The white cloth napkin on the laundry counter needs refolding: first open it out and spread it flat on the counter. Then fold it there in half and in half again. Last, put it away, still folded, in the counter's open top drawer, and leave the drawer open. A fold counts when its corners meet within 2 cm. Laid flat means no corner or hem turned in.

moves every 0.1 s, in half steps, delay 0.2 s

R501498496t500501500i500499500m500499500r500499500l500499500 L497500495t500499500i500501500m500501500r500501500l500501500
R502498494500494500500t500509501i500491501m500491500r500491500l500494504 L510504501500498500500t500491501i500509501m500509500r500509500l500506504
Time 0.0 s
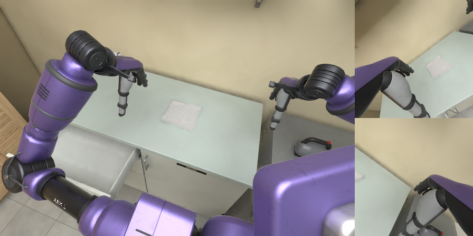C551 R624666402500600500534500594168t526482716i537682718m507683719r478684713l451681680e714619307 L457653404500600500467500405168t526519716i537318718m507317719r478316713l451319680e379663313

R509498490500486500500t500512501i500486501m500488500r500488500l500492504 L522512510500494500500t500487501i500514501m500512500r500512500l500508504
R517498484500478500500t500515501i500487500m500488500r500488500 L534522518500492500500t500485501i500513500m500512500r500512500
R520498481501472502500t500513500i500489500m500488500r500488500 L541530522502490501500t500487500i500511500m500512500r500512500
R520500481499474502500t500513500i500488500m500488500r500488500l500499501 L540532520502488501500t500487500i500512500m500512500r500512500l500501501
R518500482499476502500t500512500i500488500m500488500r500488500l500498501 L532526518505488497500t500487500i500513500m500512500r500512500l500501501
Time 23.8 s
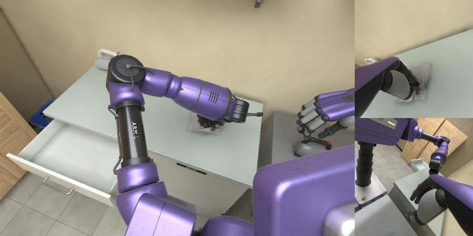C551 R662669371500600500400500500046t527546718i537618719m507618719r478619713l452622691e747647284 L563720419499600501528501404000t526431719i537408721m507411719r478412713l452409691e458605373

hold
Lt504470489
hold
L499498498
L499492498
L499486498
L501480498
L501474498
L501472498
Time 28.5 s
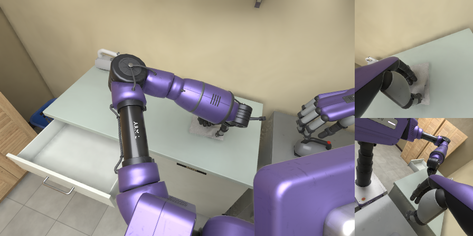C551 R662669371500600500400500500046t527546718i537618719m507618719r478619713l452622691e747647284 L565720413499600501528501404054t526456717i537374719m507378719r478379713l452375691e460605373

Lm500502500
Lt500497500i500502500m500502500r500502500l500502500
Lt499501501i500500501m500501500
Lt499504501r500502500l500502500
L501492498m500501500r500502500l500502500
L501482496t500503501r500502500l500502500
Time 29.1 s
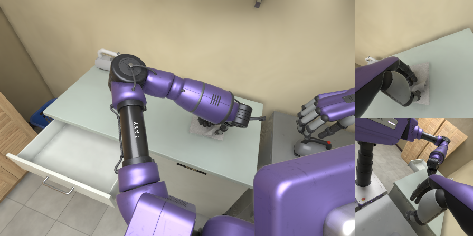C551 R662669371500600500400500500046t527546718i537618719m507618719r478619713l452622691e747647284 L565720413499600501528501404040t527446716i537377719m507381719r478381713l452377691e460605373

L499474496t500509501i500503500m500498500r500497500l500497500
L499472498t500509501i500502500r500495500l500496500
L498480499r500496500
hold
hold
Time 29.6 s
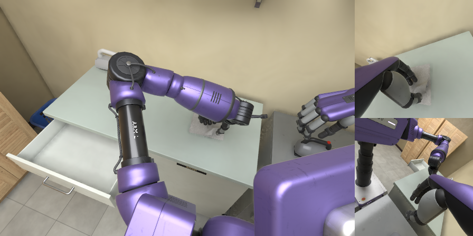C551 R662669371500600500400500500046t527546718i537618719m507618719r478619713l452622691e747647284 L565715413500600502528502404050t526456717i537380719m507380719r478379713l452375691e459602372

hold
L502498492502498501500t500498500i500501500m500501500r500501500l500502500
L503496490502496501500t500490500i500509500m500509500r500510500l500510500
L503498488502494501500t500488500i500511500m500511500r500512500l500512500
L503498488502494501500t500494500i500506500m500505500r500506500l500504500
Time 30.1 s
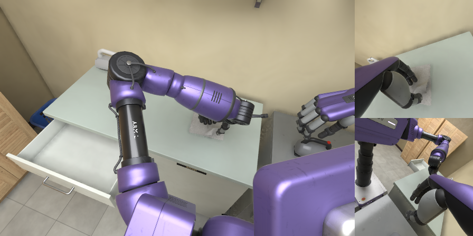C551 R662669371500600500400500500046t527546718i537618719m507618719r478619713l452622691e747647284 L565715412499600502529502404049t526456718i536380719m507380719r478379713l452376691e459602372

L503498488504494501500t500495499i500502499r500504500l500504500
L503498488503494503500t500499500i500503500m500502500r500503500
L503498488501494502500t500496499i500503500m500502500e525522513
L501498490501494502500t501488497i500507499m500504499e518532516
L501500490500494500500t500501500i501500500m500499500e518538516
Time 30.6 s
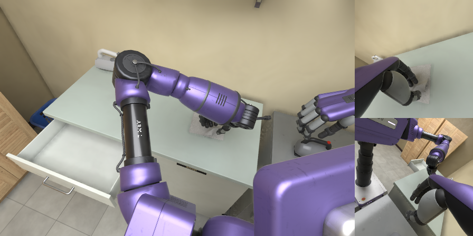C551 R662669371500600500400500500046t527546718i537618719m507618719r478619713l452622691e747647284 L566715410498600505535505406029t527445717i536391719m507389719r478391713l451387691e464601373

L503498490500494500500t500495499i500503499m500502500e516536515
Lt499505502i500498501m500502501e515532513
Lt500499500i500501500m501500500
L499500498500500500500t499504502i500498501m500501501
hold
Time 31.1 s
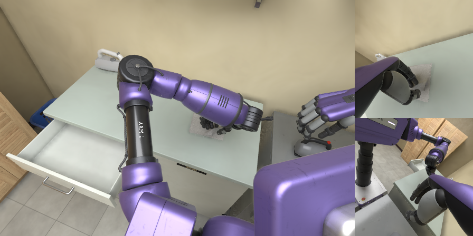C551 R662669371500600500400500500046t527546718i537618719m507618719r478619713l452622691e747647284 L566714409497600506539506408022t527441717i537393719m507392719r478392713l451388691e466606375

Lm500501500
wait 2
L501508498
L501518498498500499500
L501522498
L498516499
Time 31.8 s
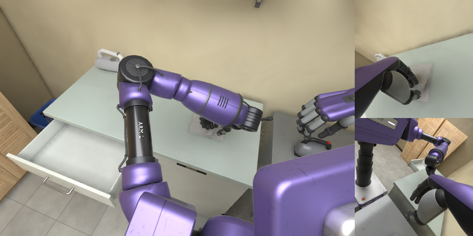C551 R662669371500600500400500500046t527546718i537618719m507618719r478619713l452622691e747647284 L566715409498600506539506408025t526444718i537392719m507392719r478392713l451388691e466607375

L499508498
L499504498501500498500
L499502498
hold
hold
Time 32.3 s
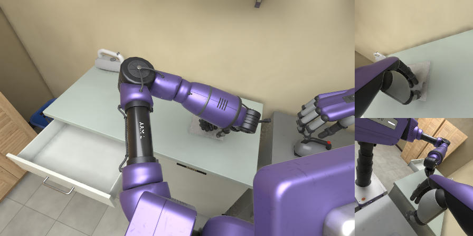C551 R662669371500600500400500500046t527546718i537618719m507618719r478619713l452622691e747647284 L566720409498600505539505408025t526444718i537392719m507392719r478392713l451388691e466609376

Lt501500499
L501500498498500499500
hold
hold
hold
Lm499500500
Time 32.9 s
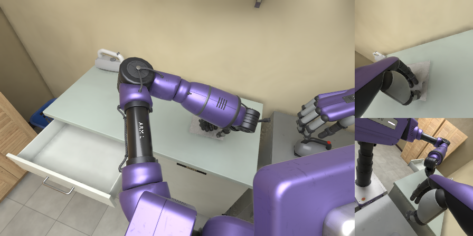C551 R662669371500600500400500500046t527546718i537618719m507618719r478619713l452622691e747647284 L566720409499600504539504408025t527444717i537392719m507392719r478392713l451388691e466609376

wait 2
L501500496
hold
Lt500500501
Lm501500501
Lt500498500i500504500m501504500r500504500l500504500
Lt500495500i500505500m500505500r500505500l500505500
Li500505500m500506500r500505500l500505500
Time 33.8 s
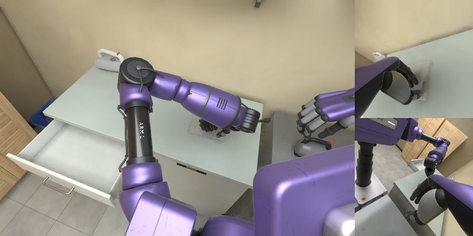C551 R662669371500600500400500500046t527546718i537618719m507618719r478619713l452622691e747647284 L567720409499600504539504408024t527443718i537392719m507393720r478392713l451388691e466609376

Lt500496500i500505500m500505500r500505500l500505500
Lt500496500i500505500m500505500r500505500l500505500
Lt500496500i500506500m500505500r500505500l500505500
Lt500496500i500506500m500505500r500505500l500505500
Lt500495500i500506500m500505500r500505500l500505500
